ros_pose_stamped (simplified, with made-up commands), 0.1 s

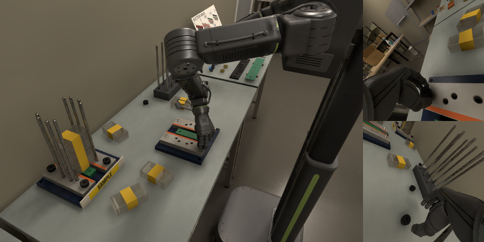R 497 -310 87, 0 0 -100, 78 63 0, 45, tips 13 11 105, 17 69 105, 3 69 105, -11 69 102, -23 71 91. L 322 228 55, 0 0 -100, 65 -76 0, 20, tips 11 -23 104, 21 -55 105, 5 -56 105, -9 -36 47, -18 -35 43. Base. Camera 103 882 691, 33 -72 -61, -91 -42 1
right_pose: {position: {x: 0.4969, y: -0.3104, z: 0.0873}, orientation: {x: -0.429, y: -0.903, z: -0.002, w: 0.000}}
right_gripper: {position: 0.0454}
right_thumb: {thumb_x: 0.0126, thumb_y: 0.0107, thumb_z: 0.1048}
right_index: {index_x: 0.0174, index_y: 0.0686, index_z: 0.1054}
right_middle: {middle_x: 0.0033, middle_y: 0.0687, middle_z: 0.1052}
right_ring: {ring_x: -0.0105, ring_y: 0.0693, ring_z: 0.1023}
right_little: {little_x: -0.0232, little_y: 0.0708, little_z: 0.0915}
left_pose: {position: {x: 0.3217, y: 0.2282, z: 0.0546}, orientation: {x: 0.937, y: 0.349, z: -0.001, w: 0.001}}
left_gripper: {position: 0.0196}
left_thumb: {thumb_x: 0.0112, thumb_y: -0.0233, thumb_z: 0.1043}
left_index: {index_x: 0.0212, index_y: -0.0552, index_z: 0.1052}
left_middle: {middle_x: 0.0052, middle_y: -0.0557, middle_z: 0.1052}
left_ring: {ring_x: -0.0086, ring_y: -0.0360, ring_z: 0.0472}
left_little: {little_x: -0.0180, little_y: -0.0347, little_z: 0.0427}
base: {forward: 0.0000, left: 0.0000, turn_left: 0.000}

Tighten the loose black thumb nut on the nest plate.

right_pose: {position: {x: 0.4966, y: -0.3103, z: 0.0875}, orientation: {x: -0.429, y: -0.903, z: -0.001, w: 0.000}}
right_gripper: {position: 0.0455}
right_thumb: {thumb_x: 0.0128, thumb_y: 0.0104, thumb_z: 0.1048}
right_index: {index_x: 0.0173, index_y: 0.0689, index_z: 0.1050}
right_middle: {middle_x: 0.0033, middle_y: 0.0683, middle_z: 0.1053}
right_ring: {ring_x: -0.0106, ring_y: 0.0699, ring_z: 0.1023}
right_little: {little_x: -0.0232, little_y: 0.0706, little_z: 0.0915}
left_pose: {position: {x: 0.3208, y: 0.2278, z: 0.0553}, orientation: {x: 0.943, y: 0.334, z: -0.002, w: -0.002}}
left_gripper: {position: 0.0046}
left_thumb: {thumb_x: 0.0109, thumb_y: -0.0417, thumb_z: 0.0985}
left_index: {index_x: 0.0193, index_y: -0.0457, index_z: 0.1023}
left_middle: {middle_x: 0.0050, middle_y: -0.0485, middle_z: 0.1028}
left_ring: {ring_x: -0.0089, ring_y: -0.0354, ring_z: 0.0469}
left_little: {little_x: -0.0176, little_y: -0.0347, little_z: 0.0426}
